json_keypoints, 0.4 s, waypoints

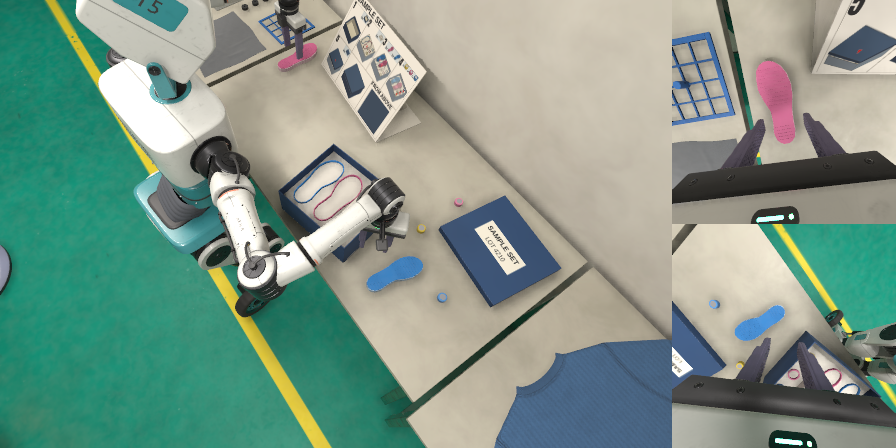R 236 -580 197, 0 0 -100, -58 81 0, 50. L 611 227 69, 0 0 -100, -9 -100 0, 72. Base. Camera -136 -826 1214, 30 32 -90, 75 -67 1
{"right": {"points": [236.5, -580.6, 317.5, 256.7, -608.6, 197.4, 216.1, -551.9, 197.6]}, "left": {"points": [611.4, 227.4, 189.2, 607.4, 181.5, 69.3, 615.5, 272.7, 69.1]}, "base": [0.0, 0.0, 0.000]}

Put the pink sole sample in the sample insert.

{"right": {"points": [236.6, -580.5, 317.5, 256.8, -608.5, 197.4, 216.3, -551.8, 197.5]}, "left": {"points": [613.9, 229.7, 138.8, 610.4, 187.4, 18.7, 617.0, 272.7, 18.9]}}
